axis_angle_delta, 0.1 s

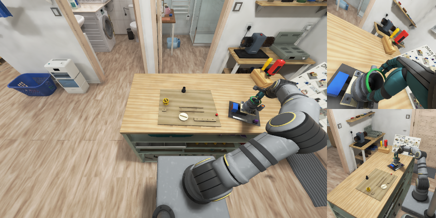R 486 -417 145, 5 5 -100, 74 -67 0, 59, tips 12 1 105, 20 72 105, 5 72 105. Base. Head 0 53. Camera 14 157 674, 60 0 -80, 0 -100 0

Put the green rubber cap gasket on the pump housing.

position: -0.2 -0.1 -0.2; rotation: 0.69 -0.72 0.00 2.4; gripper: 4.4; thumb: 0.0 0.9 0.0; index: -0.1 -0.4 0.0; middle: 0.0 -0.3 -0.1
head: 0.1 0.0
